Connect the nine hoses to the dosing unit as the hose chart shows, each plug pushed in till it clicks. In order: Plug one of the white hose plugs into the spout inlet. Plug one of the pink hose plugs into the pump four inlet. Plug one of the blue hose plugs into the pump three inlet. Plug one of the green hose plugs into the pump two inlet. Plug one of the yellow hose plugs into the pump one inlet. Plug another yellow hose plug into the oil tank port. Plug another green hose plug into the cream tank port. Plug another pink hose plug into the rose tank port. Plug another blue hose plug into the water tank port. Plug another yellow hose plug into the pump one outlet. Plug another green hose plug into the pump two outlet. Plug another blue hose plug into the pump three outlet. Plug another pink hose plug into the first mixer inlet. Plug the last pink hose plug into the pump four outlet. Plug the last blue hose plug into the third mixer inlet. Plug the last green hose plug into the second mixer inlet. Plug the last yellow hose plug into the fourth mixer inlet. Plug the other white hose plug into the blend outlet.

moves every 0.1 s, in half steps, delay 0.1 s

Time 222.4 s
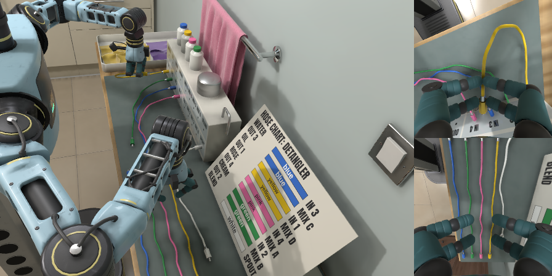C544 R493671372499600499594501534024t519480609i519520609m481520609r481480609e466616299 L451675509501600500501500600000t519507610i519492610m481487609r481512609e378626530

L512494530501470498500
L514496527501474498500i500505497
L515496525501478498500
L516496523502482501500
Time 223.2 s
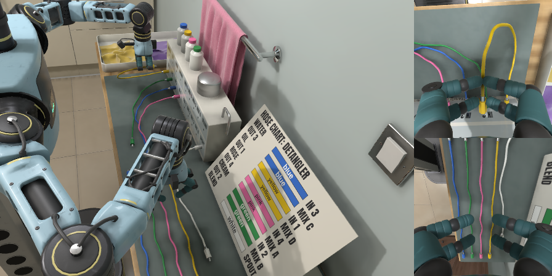C544 R493671372499600499594501534024t519480609i519520609m481520609r481480609e466616299 L456674519500600500473500596000t519507610i519492610m481487609r481512609e381628530

L516498512
L517498510500496500500
L518498509
L516496508
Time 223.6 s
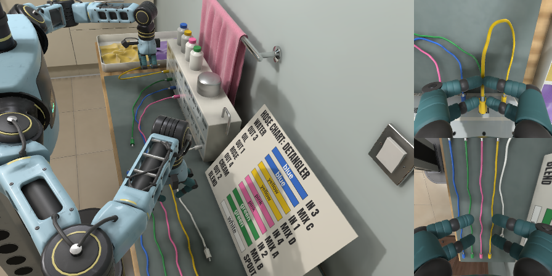C544 R493671372499600499594501534024t519480609i519520609m481520609r481480609e466616299 L460674521501600500469500595000t519507610i519492610m481487609r481512609e384630529

L517498506
L517498506
L517498506
L519498507
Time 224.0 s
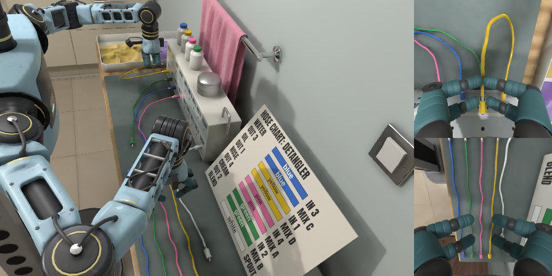C544 R493671372499600499594501534024t519480609i519520609m481520609r481480609e466616299 L463674522501600500468501595000t519507610i519492610m481487609r481512609e388631528

L519498507
L519500507
L519498507
hold
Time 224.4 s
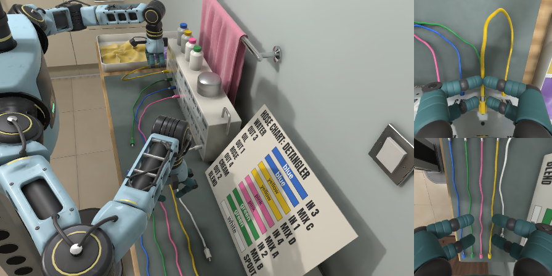C544 R493671372499600499594501534024t519480609i519520609m481520609r481480609e466616299 L466674524500600500468501595000t519507610i519492610m481487609r481512609e391632528

L506498501
hold
hold
hold
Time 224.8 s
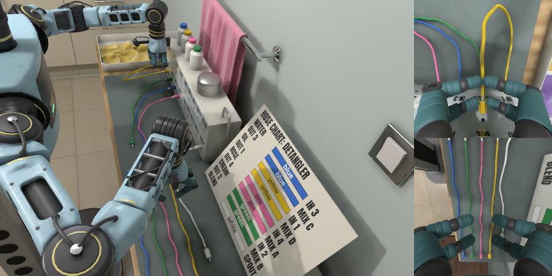C544 R493671372499600499594501534024t519480609i519520609m481520609r481480609e466616299 L468674524501600500468500595000t519507610i519492610m481487609r481512609e393633527

L500498500i500506496m500505497r500494497
L504498502t500495497i500507496m500506497
L509498504
L512498503
L512498503i500507495r500494496
L507498503
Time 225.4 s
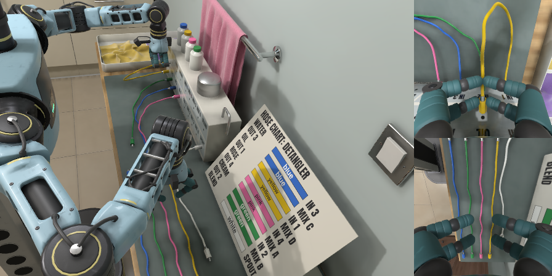C544 R493671372499600499594501534024t519480609i519520609m481520609r481480609e466616299 L470673525501600500468501595000t519507610i519492610m481487609r481512609e395633527

L505498503
L504498502
L504498502
hold
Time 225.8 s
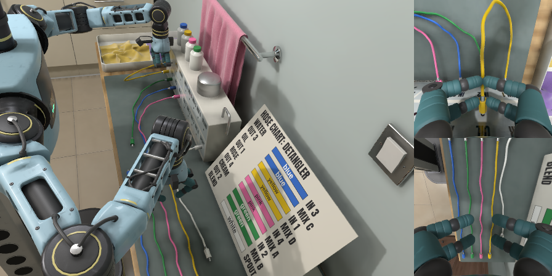C544 R493671372499600499594501534024t519480609i519520609m481520609r481480609e466616299 L471673525501600500468500595000t519507610i519492610m481487609r481512609e396633527

L502498501
L503498499
L504500500
hold
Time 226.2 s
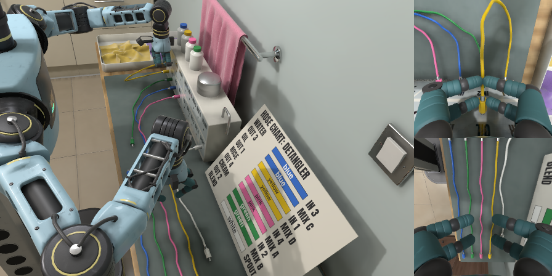C544 R493671372499600499594501534024t519480609i519520609m481520609r481480609e466616299 L472673526501600500469500595000t519507610i519492610m481487609r481512609e397633526

L503500499
L503498499
L504498500
L504498502
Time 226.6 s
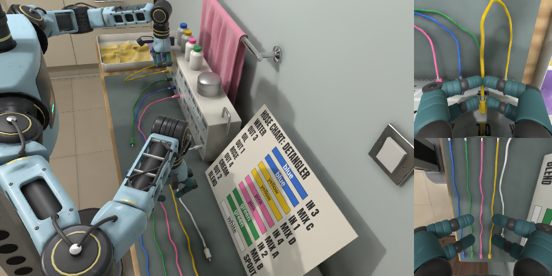C544 R493671372499600499594501534024t519480609i519520609m481520609r481480609e466616299 L472673525501600500468500595000t519507610i519492610m481487609r481512609e397633526

L504500502
L498500499
hold
hold
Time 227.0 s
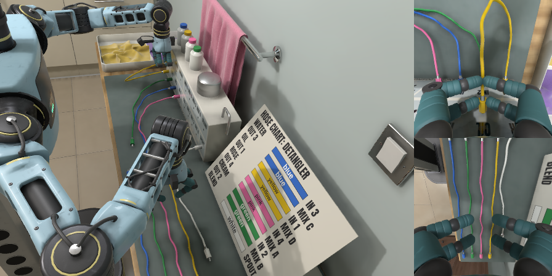C544 R493671372499600499594501534024t519480609i519520609m481520609r481480609e466616299 L472673526501600500468500595000t519507610i519492610m481487609r481512609e398633526

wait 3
Lt500495496i500508495m500507496
L500498500t500493494i500511492m500510493r500490493
Lt500492493i500513490m500511492r500488491
L502500501m500511492
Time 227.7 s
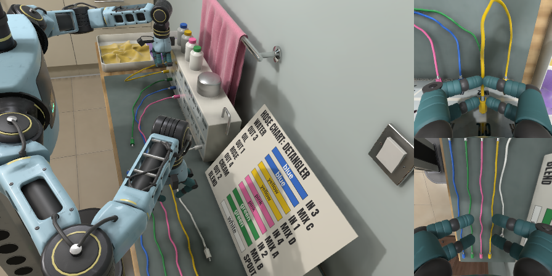C544 R493671372499600499594501534024t519480609i519520609m481520609r481480609e466616299 L472673526501600500468500595000t519507610i519492610m481488609r481512609e397633526

L502500501
hold
L504500502
L505500503
hold
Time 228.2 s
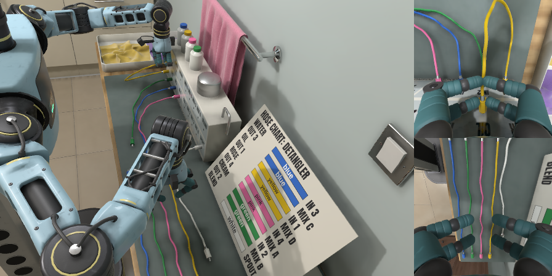C544 R493671372499600499594501534024t519480609i519520609m481520609r481480609e466616299 L473673526501600500468500595000t519506609i519493609m481488609r481511609e398633526

L505500503
L505500503
L508500502
hold
L508498502
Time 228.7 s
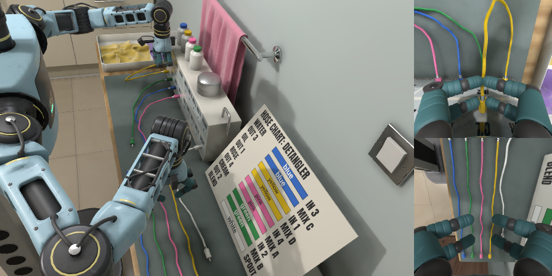C544 R493671372499600499594501534024t519480609i519520609m481520609r481480609e466616299 L473673526501600500469500595000t519506609i519493609m481488609r481511608e398633526

L507498503
L509498504
hold
L507498503
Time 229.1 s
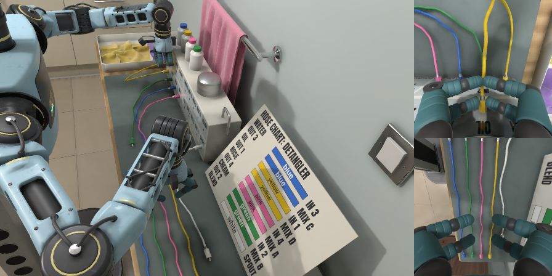C544 R493671372499600499594501534024t519480609i519520609m481520609r481480609e466616299 L474673526501600500469500595000t519506609i519493609m481488609r481511608e399634526

hold
L508500502
L508500502
L510500503
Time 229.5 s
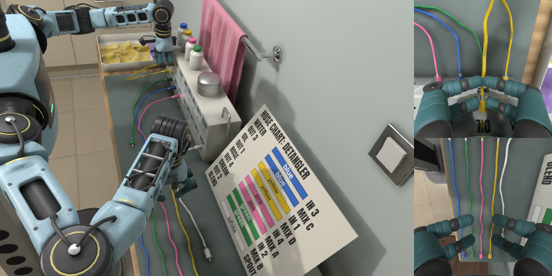C544 R493671372499600499594501534024t519480609i519520609m481520609r481480609e466616299 L474673526501600500469500595000t519506609i519493609m481488609r481511608e400634526

hold
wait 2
L504500500r500490493
L500500500t500494495i500509493m500508495r500493495
L495500497t500496497i500506496m500504498r500496498
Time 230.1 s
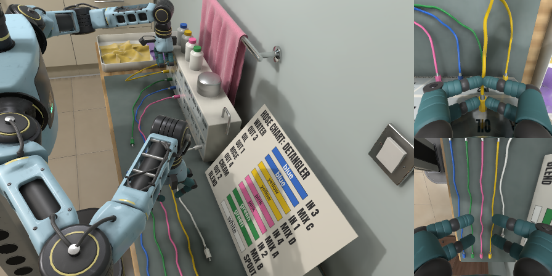C544 R493671372499600499594501534024t519480609i519520609m481520609r481480609e466616299 L474673526501600500468500595000t519506609i519493609m481488608r481511608e400634525

L491502496t500497498i500504497m500503499r500497499
hold
L493500497t500496497i500505496m500504498r500496498
Li500506496m500505497r500495497
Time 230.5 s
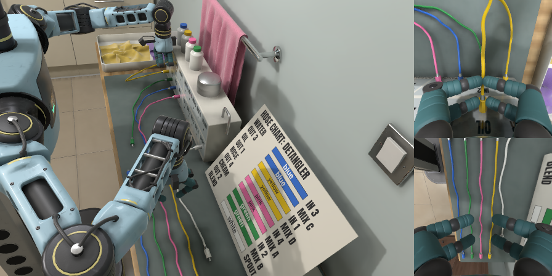C544 R493671372499600499594501534024t519480609i519520609m481520609r481480609e466616299 L474673526501600500468500595000t519507610i519492610m481488609r481512609e399633526

Lt500495497i500507495
Lt500495496m500506496r500494496
Lt500496497i500505496m500503498r500497498
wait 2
L496500498t500498498i500504497
Lt500504499i500497498m500499500r500502500
Lt500510499i500491499m500494500r500506500
Lt500512500i500489500m500493501r500508501
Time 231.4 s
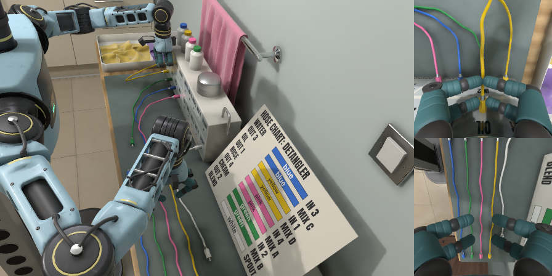C544 R493671372499600499594501534024t519480609i519520609m481520609r481480609e466616299 L474673526501600500468500595000t519508609i519492610m481488608r481512608e398633526

L498500499m500493501r500507501
hold
Lm500498500r500502500
hold
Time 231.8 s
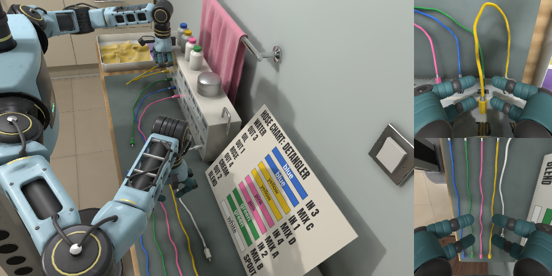C544 R493671372499600499594501534024t519480609i519520609m481520609r481480609e466616299 L473673526501600500468500595021t519519609i519482610m481481609r481519609e398633526

hold
hold
L498488499
L496480498
L495472497
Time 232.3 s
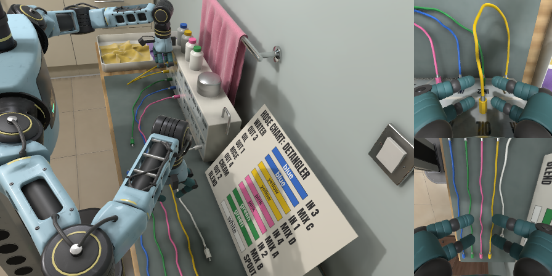C544 R493671372499600499594501534024t519480609i519520609m481520609r481480609e466616299 L473673526501600500468500595022t519520609i519481610m481480609r481520609e398633526

L493472497
L490476497
L490482497
L488486492500502500500
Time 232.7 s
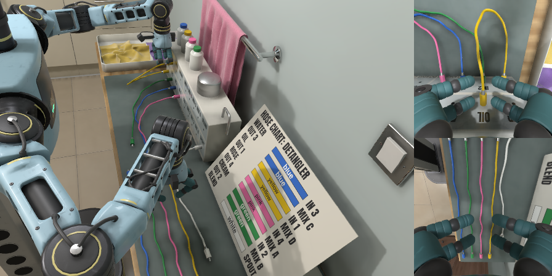C544 R493671372499600499594501534024t519480609i519520609m481520609r481480609e466616299 L473669526501600500469500595022t519520609i519481610m481480609r481520609e398632526

L486490487500504500500e491488505
L483492476500508500500
L481494471500514500500e485484508
L477494460500520500500
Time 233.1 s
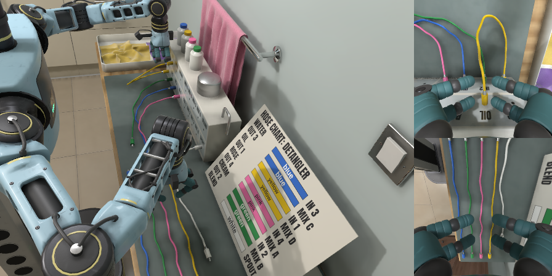C544 R493671372499600499594501534024t519480609i519520609m481520609r481480609e466616299 L471667524501600500470500596022t519520609i519481610m481480609r481520609e396631527

L476492453500524500500
L473494445499528502500
L472496442499530502500
L473498441499532502500
